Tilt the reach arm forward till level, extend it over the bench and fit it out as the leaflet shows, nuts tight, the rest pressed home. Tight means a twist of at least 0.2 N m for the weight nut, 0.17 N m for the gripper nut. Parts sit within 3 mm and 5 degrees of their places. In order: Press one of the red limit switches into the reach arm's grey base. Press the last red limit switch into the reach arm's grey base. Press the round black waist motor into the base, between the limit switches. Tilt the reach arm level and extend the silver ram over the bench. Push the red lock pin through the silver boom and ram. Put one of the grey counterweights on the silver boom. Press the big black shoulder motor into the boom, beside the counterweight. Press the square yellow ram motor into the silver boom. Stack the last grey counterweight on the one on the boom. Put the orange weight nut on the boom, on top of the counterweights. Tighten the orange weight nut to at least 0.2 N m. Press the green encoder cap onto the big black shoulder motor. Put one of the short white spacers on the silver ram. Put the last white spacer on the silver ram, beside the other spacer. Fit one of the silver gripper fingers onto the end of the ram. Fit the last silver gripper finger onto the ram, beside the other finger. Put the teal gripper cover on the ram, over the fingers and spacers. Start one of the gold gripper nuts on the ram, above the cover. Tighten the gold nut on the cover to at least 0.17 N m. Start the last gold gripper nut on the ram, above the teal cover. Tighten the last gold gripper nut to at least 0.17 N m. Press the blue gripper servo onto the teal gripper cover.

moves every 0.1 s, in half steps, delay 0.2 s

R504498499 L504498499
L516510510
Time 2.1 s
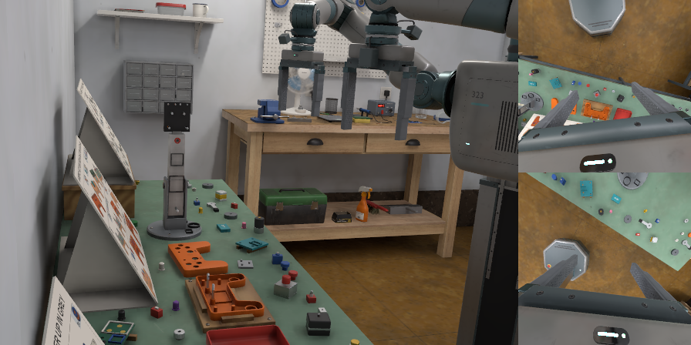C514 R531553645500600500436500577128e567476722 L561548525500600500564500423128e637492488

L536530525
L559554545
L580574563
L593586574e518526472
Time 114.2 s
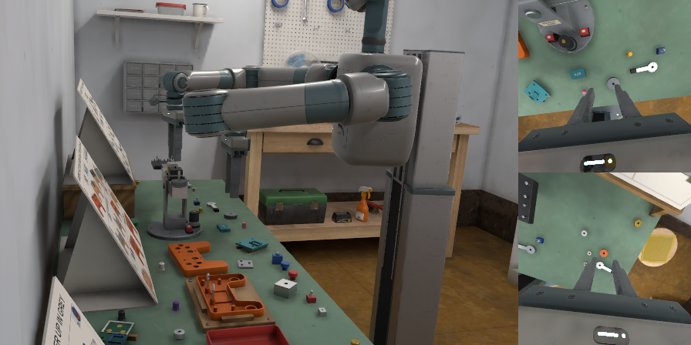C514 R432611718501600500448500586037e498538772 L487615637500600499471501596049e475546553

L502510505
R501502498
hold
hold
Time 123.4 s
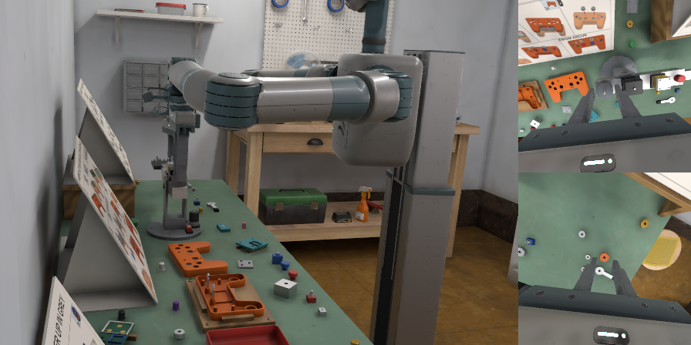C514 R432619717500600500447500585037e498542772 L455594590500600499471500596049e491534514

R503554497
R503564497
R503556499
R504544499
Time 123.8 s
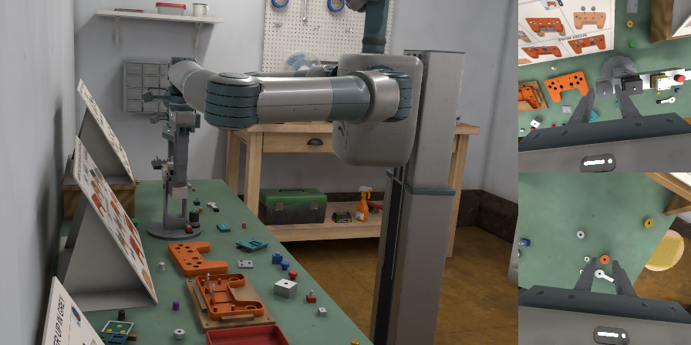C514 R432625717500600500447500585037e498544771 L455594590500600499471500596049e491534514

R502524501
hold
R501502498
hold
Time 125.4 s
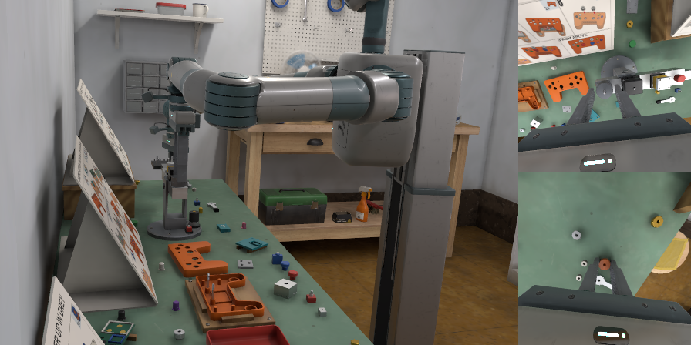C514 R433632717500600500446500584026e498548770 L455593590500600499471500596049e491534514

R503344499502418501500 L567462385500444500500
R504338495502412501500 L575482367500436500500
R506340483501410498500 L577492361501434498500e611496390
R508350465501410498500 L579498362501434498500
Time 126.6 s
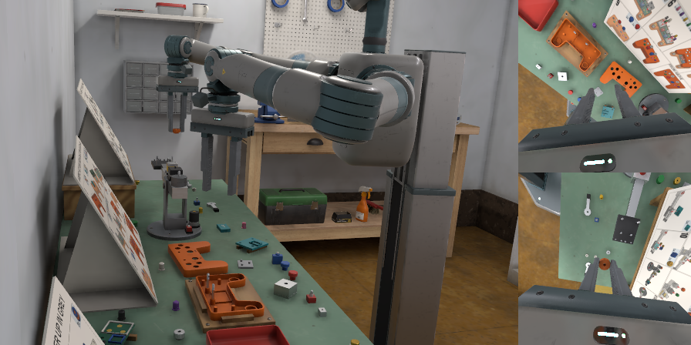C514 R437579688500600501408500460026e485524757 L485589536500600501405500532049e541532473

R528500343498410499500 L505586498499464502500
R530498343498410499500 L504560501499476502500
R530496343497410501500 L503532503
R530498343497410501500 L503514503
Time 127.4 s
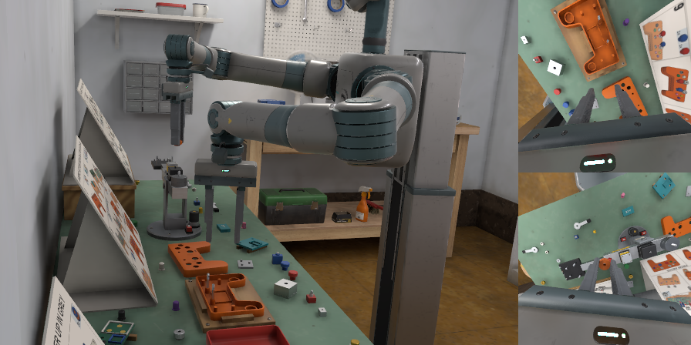C514 R446579634500600501490501400026e466524716 L487612532500600500400500497049e547539472

R529500353497414501500e498500362
R525504365497420501500 L501498503
R522510387497432501500
R518518409497444501500
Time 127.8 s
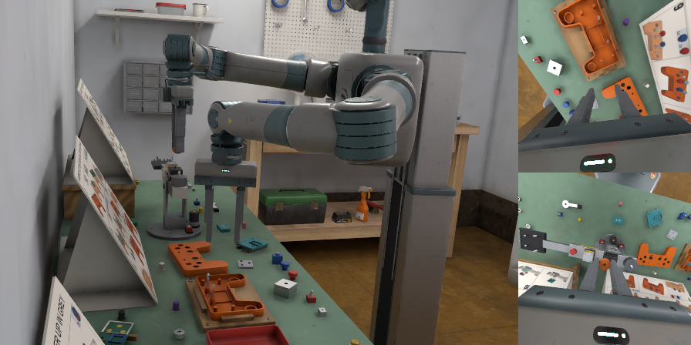C514 R451580608501600501541501409026e464523691 L487613532500600500400500497049e547538472

R513526443497464501500
R507528473499480502500
R503520492499492502500
hold
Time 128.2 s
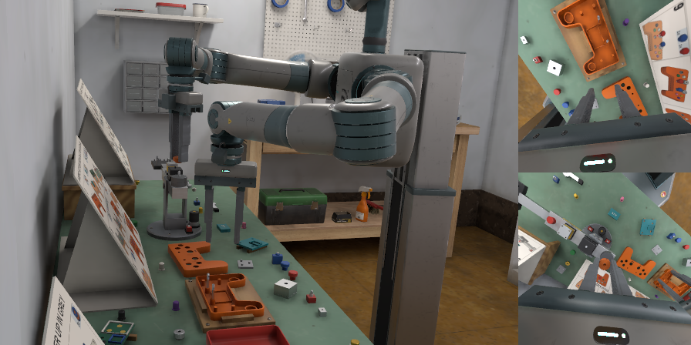C514 R454582591500600501570500429026e465525674 L487613532500600500400500497049e547538472

hold
hold
hold
hold
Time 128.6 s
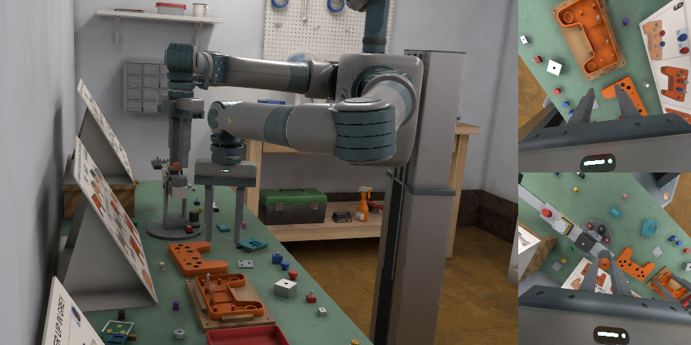C514 R454585589500600501573501431026e465526673 L487612532500600500400500497049e547538472

R501498504
R502498507 L502496505
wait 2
L501498503
L501498503
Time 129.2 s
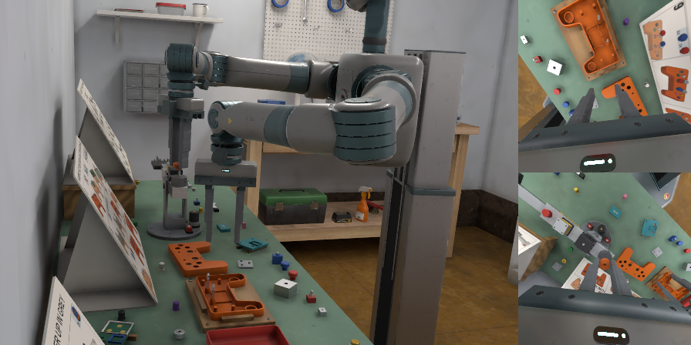C514 R454585590500600501573501431026e465526674 L487612532500600500400500497049e547538472

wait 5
R503502503
R504504506
R504506506
R503506503498500499500
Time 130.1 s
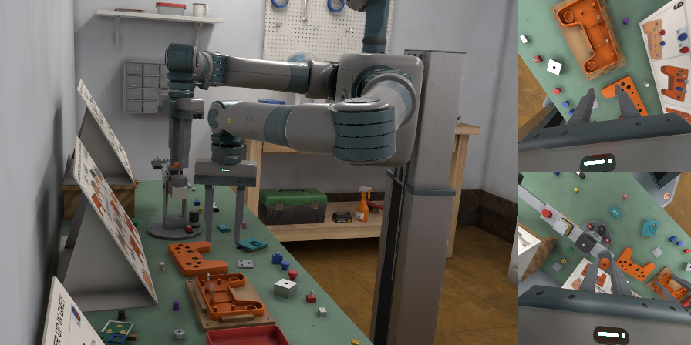C514 R454586590500600501573501431026e465526674 L487612532500600500400500497049e546538472

R501508503
R501508503
R501514503
R501516503
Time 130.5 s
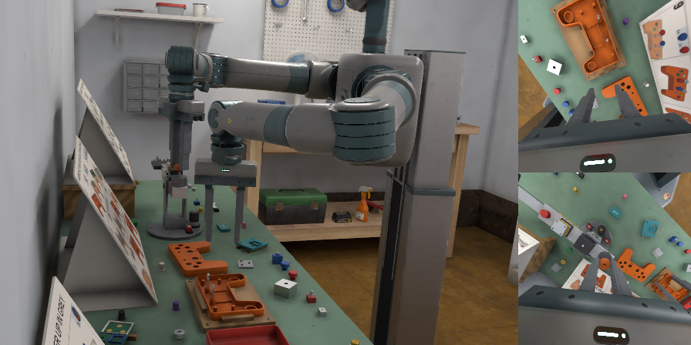C514 R454587590500600500573500431026e465528675 L487612532500600500400500497049e546538472

R501514503
hold
hold
R501502503501546503500e501494496
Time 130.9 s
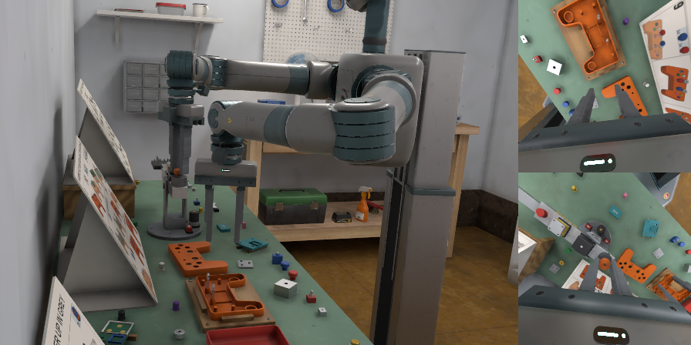C514 R455589590500600500573499431026e465529675 L487612532500600500400500497049e546538472

R501502503501592503500
R501502503499628502500
R501502503500642500500
R501502503500646500500
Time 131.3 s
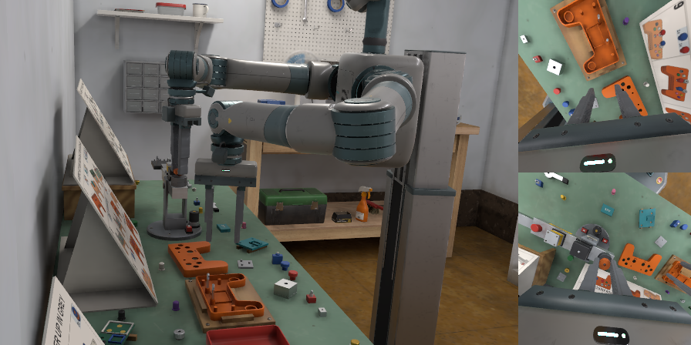C514 R455589590500600500549500413026e465529675 L487612532500600500400500497049e546539472

R501502504500646500500e501496498
R501500504500646500500
R501500504500646500500
R501500504500646500500
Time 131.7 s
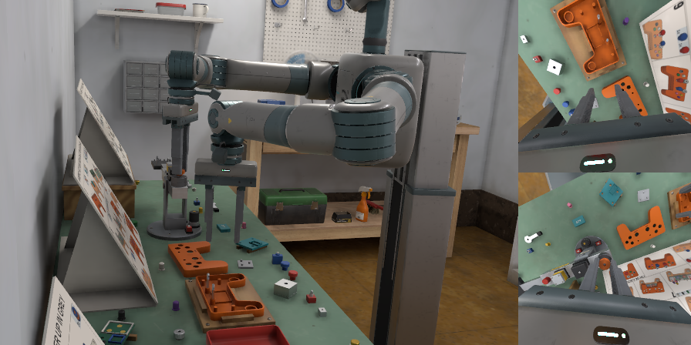C514 R455589590500600500468500405026e465529675 L487612532500600500400500497049e546539472

R501500504500646500500
R501500504500646500500
R501500504500646500500e501498498
R501500504500646500500
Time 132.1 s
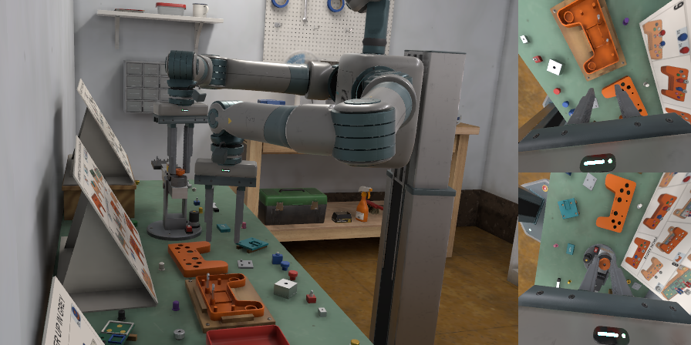C514 R454590590500600500408500461026e465529675 L487612532500600500400500497049e546539472

R502500505500646500500
R502500505500646500500
R502500505500646500500e501498498
R502500505500646500500
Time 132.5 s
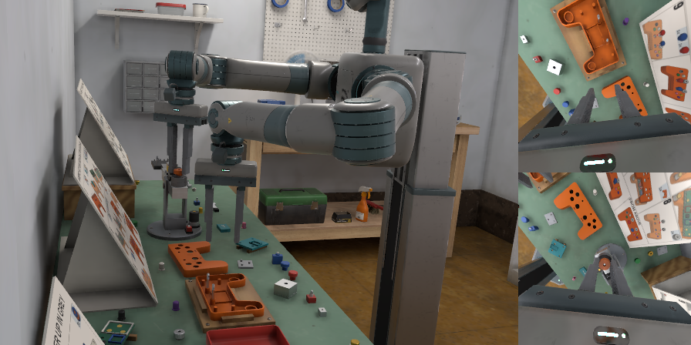C514 R454590590500600500410500543026e465528675 L487612532500600500400500497049e546538472

R502500505500646500500
R502500505500646500500
R503500503500646500500
R503500503500646500500e501502498
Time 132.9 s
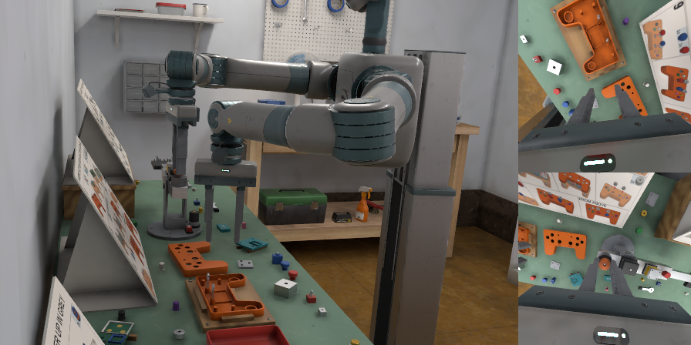C514 R454590590500600500472500596026e465528675 L487612532500600500400500497049e546539472

R503500503499646502500
R503500503499646502500
R503500503499646502500e501500498
R503500503498642499500
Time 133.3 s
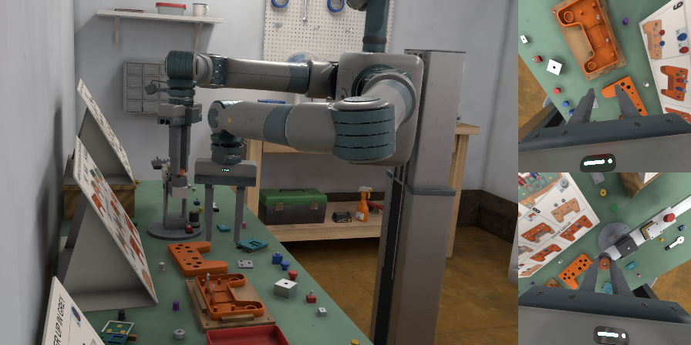C514 R454590590500600500554500584026e465528675 L487612532500600500400500497049e546538472

R503500503498606499500
R503500503497562501500
R501500503499524502500
hold
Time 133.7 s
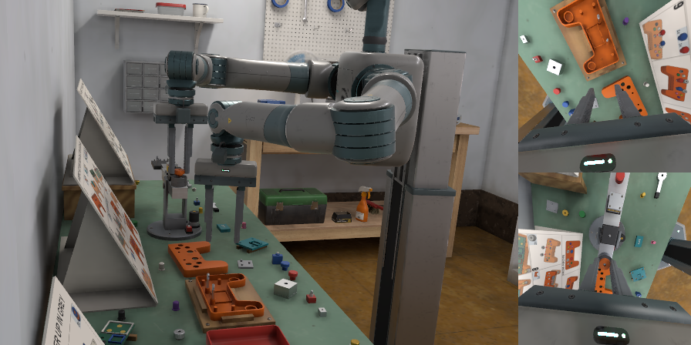C514 R454590590500600500596500527026e465528675 L487612532500600500400500497049e546538472

hold
hold
R501498503500452500510e501498496
R503498503500404500508
R503498503500368500500
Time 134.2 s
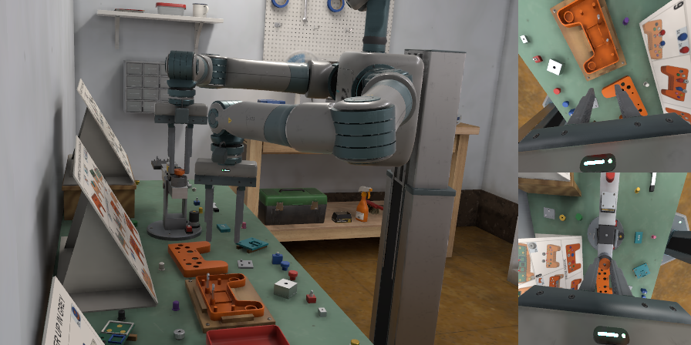C514 R454590590500600500598500521026e465528675 L487612532500600500400500497049e546538472

R504496501500356500500e501502498
R504498501500354500500
R501498503500354500500
R501498503500354500500e501500492
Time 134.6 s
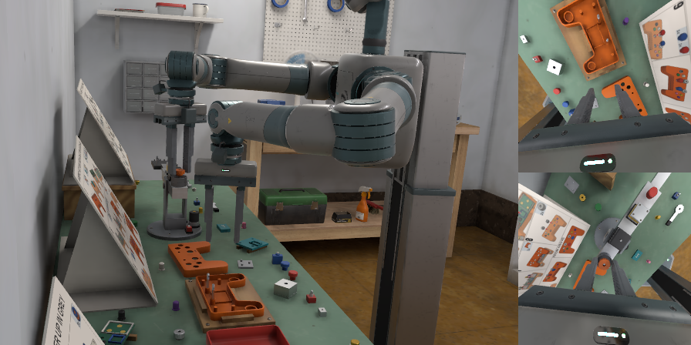C514 R455590590500600500567500575034e465528675 L487612532500600500400500497049e546539472

R501498503500354500500
R501498503500354500500
R504498501500354500500
R503498503500354500500e501500498
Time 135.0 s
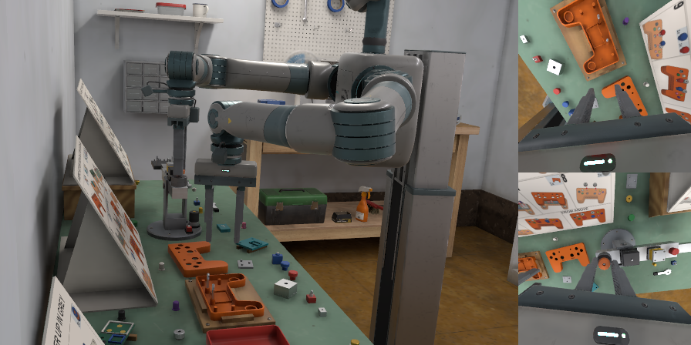C514 R454590590500600500488500599034e465528675 L487613532500600500400500497049e546539472

R501498503500354500500
R501498503500354500500
R501498503500354500500
R501498503499354502500e501498498
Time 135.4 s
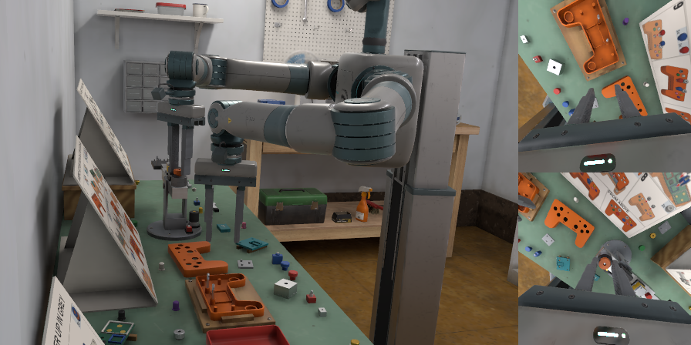C514 R455590590500600500417500556034e465529675 L487612532500600500400500497049e546538472

R501498503499354502500
R503498503500352500500
R504496501500352500500
R502498501500354500500
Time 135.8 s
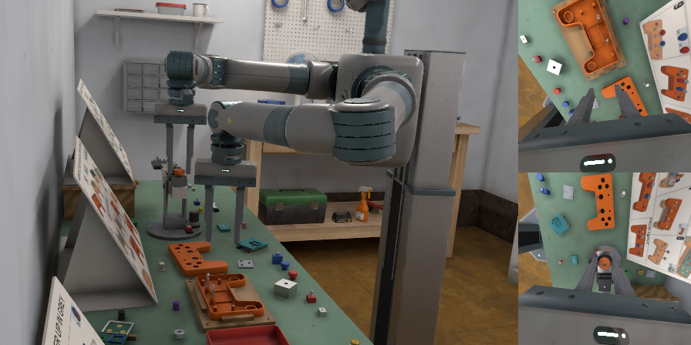C514 R454590590500600500403500475034e465529675 L487612532500600500400500497049e546539472

R501498503500354500500e501502498
R501498503500354500500
R501498503500354500500
R504498501498354499500
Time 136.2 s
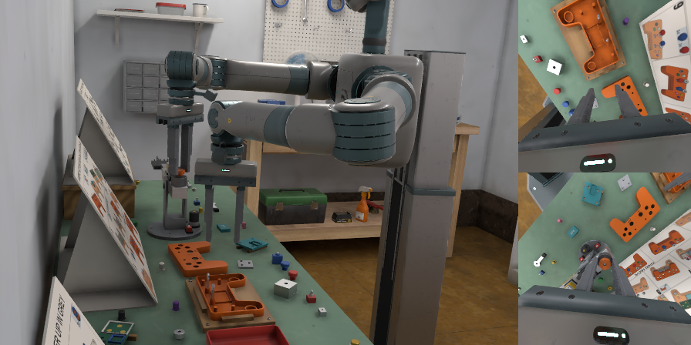C514 R454590590500600500456500410034e465529674 L487612532500600500400500497049e546539472

R504498501498354499500e500502500
R504498501498354499500
R501498503500354500500
R501500503500354500500
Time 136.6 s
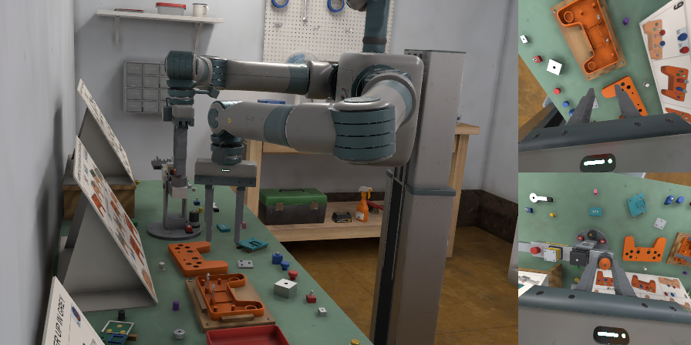C514 R455590590500600500539500408034e465530675 L487612532500600500400500497049e546538472

R501498503500386500500
R501498503500434500500
hold
hold
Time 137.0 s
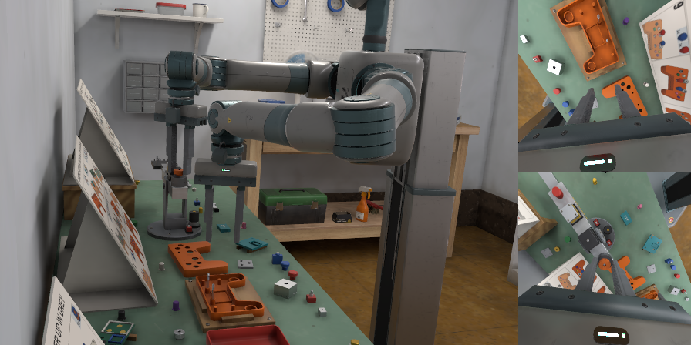C514 R455590590500600500594500465034e465530674 L487612532500600500400500497049e546538472

hold
hold
R502498501500546500466
R502498501499594502500
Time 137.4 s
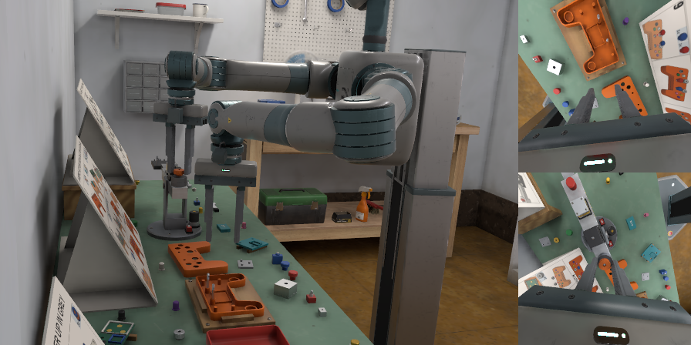C514 R454590590500600501597500476034e465530674 L487612532500600500400500497049e546538472

R501498503499630502500
R501498503499642502500e500504500
R501498503500646500500
R501498503500646500500
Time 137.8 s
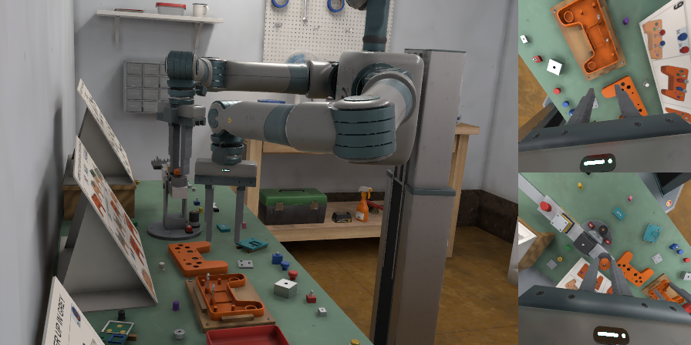C514 R455590590500600500572500431026e465531674 L487612532500600500400500497049e546538472

R501498503499646502500e500500500
R501498503499646502500
R501498504500648500500
R501498504500648500500
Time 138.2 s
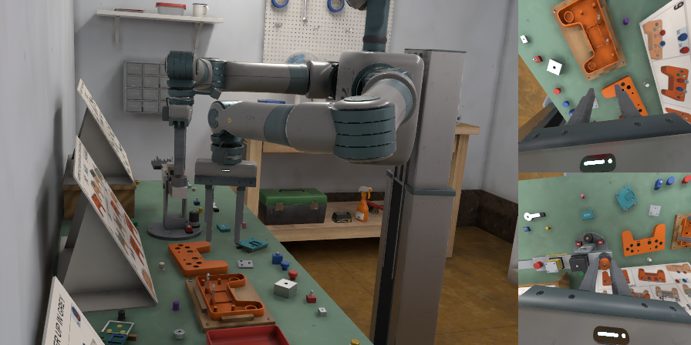C514 R455590590500600500496500400026e465531675 L487612532500600500400500497049e546538472

R501498504500648500500e500500494
R501498504502646501500
R502498505502646501500
R502498505502646501500
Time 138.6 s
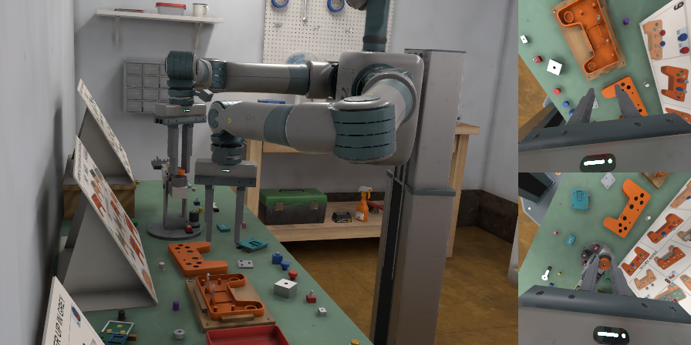C514 R455590590500600500422500438026e465532675 L487612532500600500400500497049e546538472

R502498505500646500500
R502498505500646500500e501504498
R502498505500646500500
R504498506500648500500
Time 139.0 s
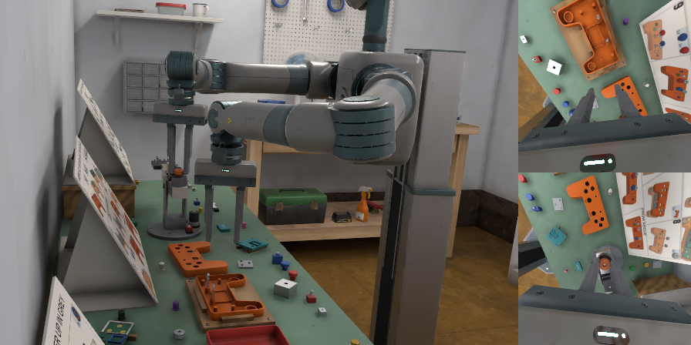C514 R454590590500600500402500518026e465532674 L487612532500600500400500497049e546538472

R504498506500648500500e500500494
R504498506501646498500
R504498506501646498500
R504498506501646498500
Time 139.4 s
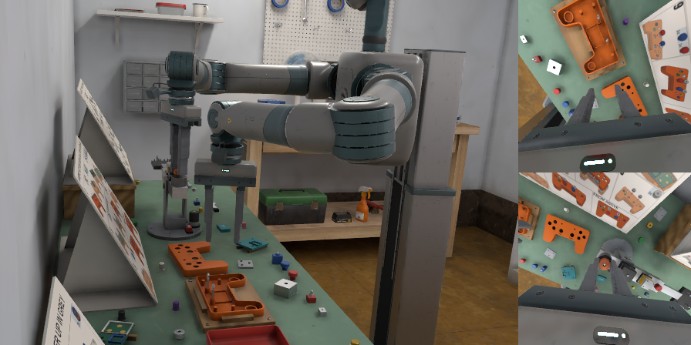C514 R454590590499600500449500586026e465533675 L487613532500600500400500497049e546538472

R505498504501646498500
R505498504500646500500
R505498504500646500500e501504496
R505498504500646500500
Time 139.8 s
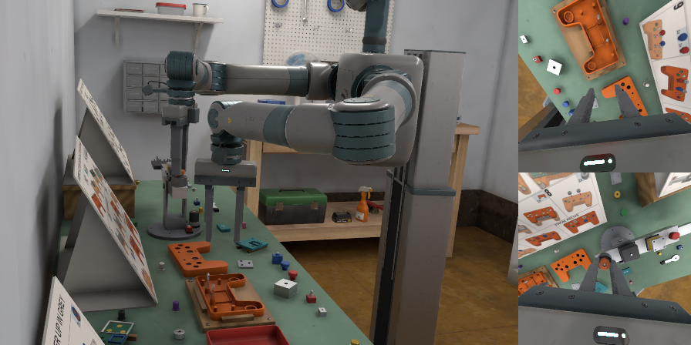C514 R454590590500600500531500595026e465533674 L487612532500600500400500497049e546538472

R505498504500646500500
R503498503500614500500
R504498501500566500500
hold
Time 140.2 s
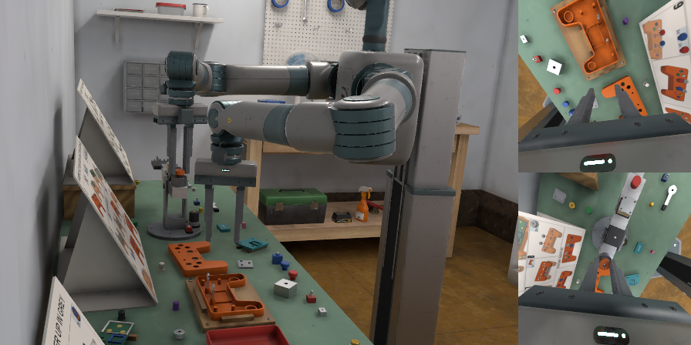C514 R454590590500600500592500539026e465534674 L487612532500600500400500497049e546538472

R504498501500508500500
hold
hold
hold
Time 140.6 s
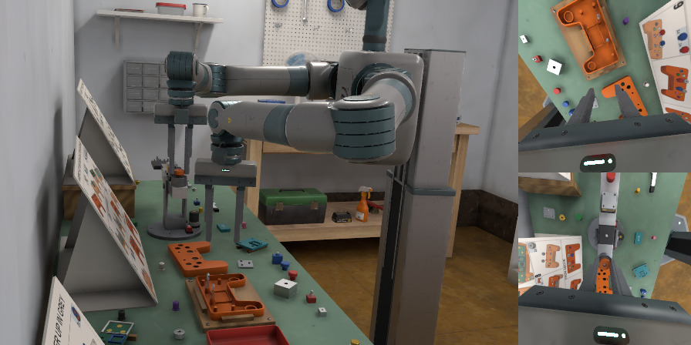C514 R454590590500600500598500521026e465535674 L487612532500600500400500497049e546538472

R504498501500452500510e499468504
R504498501500404500508
R501496503500368500500
R501498503498358499500e499492502
R501498504500356500500
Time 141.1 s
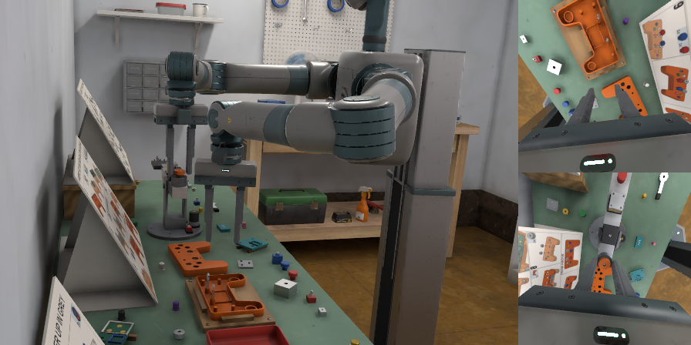C514 R455590590500600500591500542034e465532674 L487612532500600500400500497049e546538472

R501498504500354500500
R501498503500354500500
R502498501500354500500e499500496
R502498501500354500500
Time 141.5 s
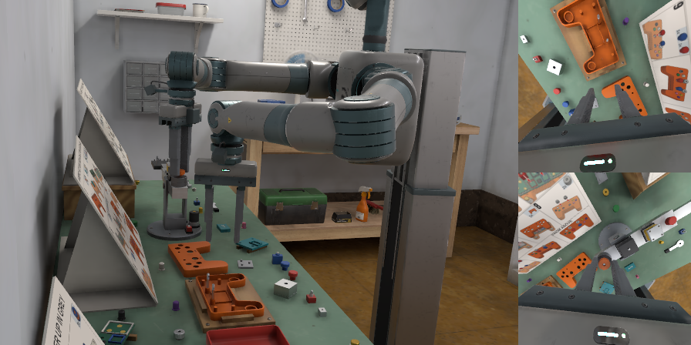C514 R455590590500600500530500595034e465531675 L487612532500600500400500497049e546538472

R503498503500354500500
R503498503500354500500e499498496
R503498503500354500500
R501496503500354500500
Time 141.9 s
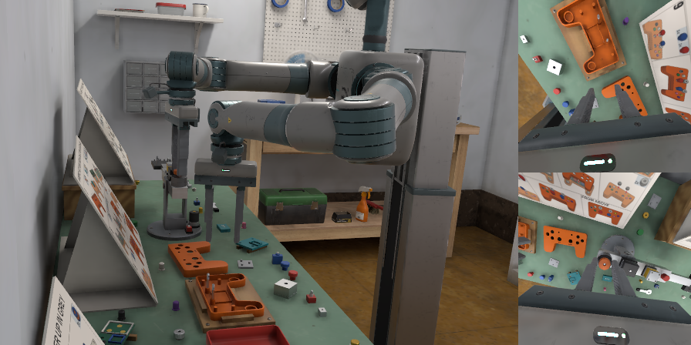C514 R455590590500600500448500585034e465531675 L487612532500600500400500497049e546538472

R501498503500354500500
R501498503500354500500e499498496
R501498503500354500500
R501496503500354500500
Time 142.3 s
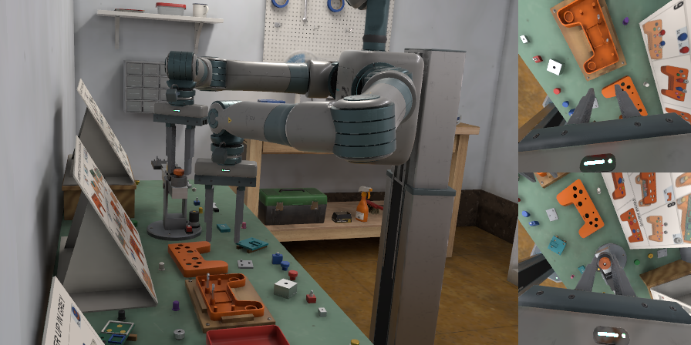C514 R455590590500600500401500517034e465530675 L487612532500600500400500497049e546537472

R502498501499352502500
R502498501499352502500e501498498 Le497504501
R504498501500354500500
R503498503500354500500
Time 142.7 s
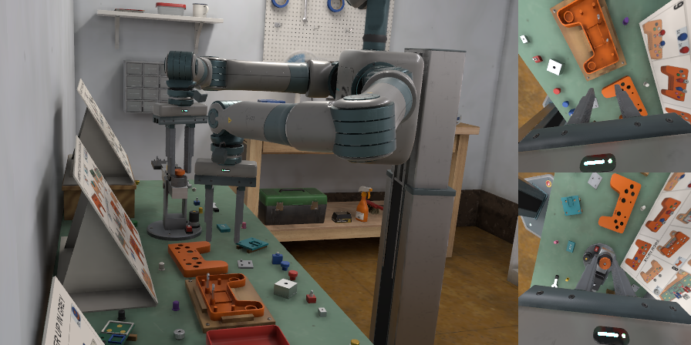C514 R454590590500600500422500437034e465530675 L487612532500600500400500497049e546537472

R501498503500354500500
R501498503498354499500e501498498
R501498503500354500500
R501498503500354500500
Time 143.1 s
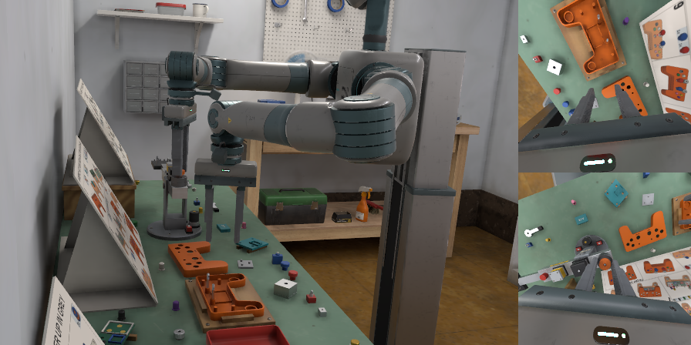C514 R455590590500600500497500400034e465530674 L487612532500600500400500497049e546538472

R503498503500354500500
R503498503500356500500
R501498503500388500500
R501498503500434500500
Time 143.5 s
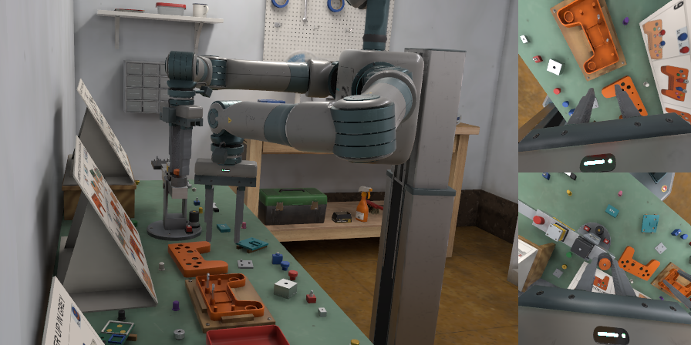C514 R455590590500600500573500432034e465529675 L487612532500600500400500497049e546537472

hold
hold
R502498501498498499500
hold
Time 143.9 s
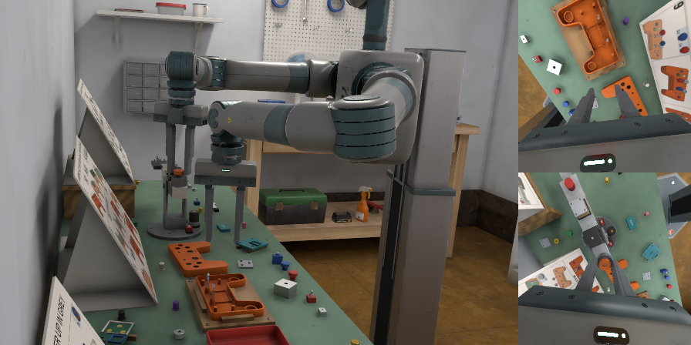C514 R454590590500600500597500475034e465530675 L487612532500600500400500497049e546537472

hold
R503498503500500500500
hold
hold
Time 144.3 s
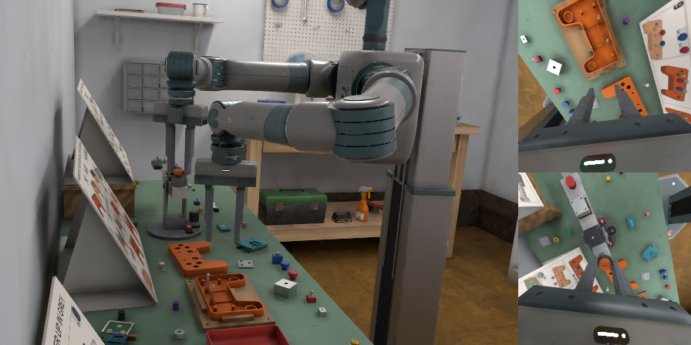C514 R454590590500600500597500476034e465530675 L487612532500600500400500497049e546537472

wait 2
R504498501500548500466e501494496 Le497504501
R504498501500596500500
R504498501500630500500
R504498501500642500500
R503498503500646500500e501500496
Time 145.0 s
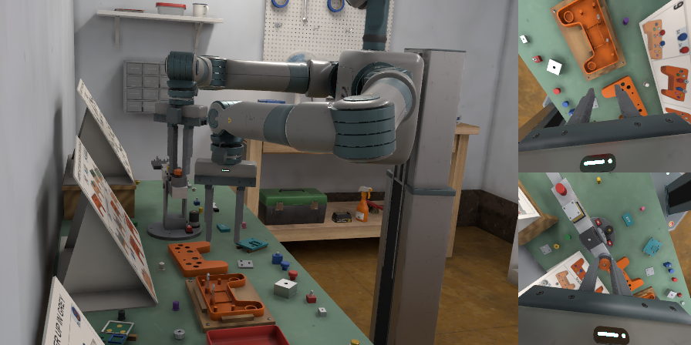C514 R455590590500600500589500455026e465529675 L487612532500600500400500497049e546538472

R503498503500646500500
R503498503500646500500
R503498503500646500500
R502498505500646500500
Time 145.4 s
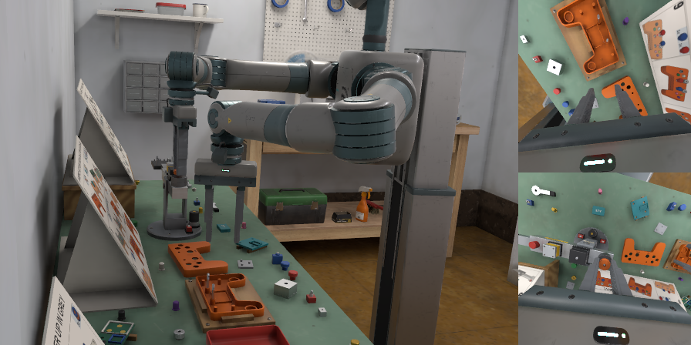C514 R455590590500600500527500404026e465529675 L487612532500600500400500497049e546538472

R502498505500646500500e499502496
R502498505500648500500
R502498505500648500500
R502498505500648500500e499500496
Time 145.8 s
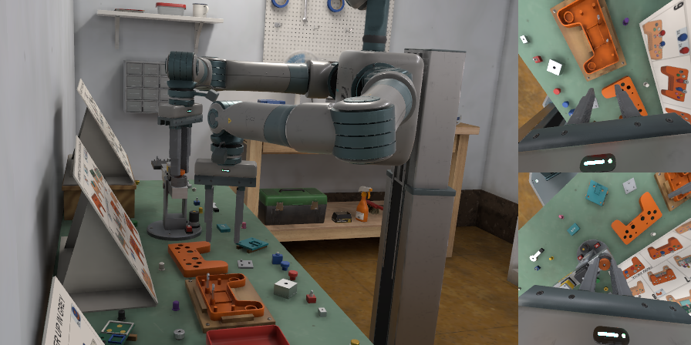C514 R455590590500600500445500416026e465530675 L487612532500600500400500497049e546538472

R504498506502646501500
R504498506502646501500
R504498506500646500500e499502496
R504498506501646498500
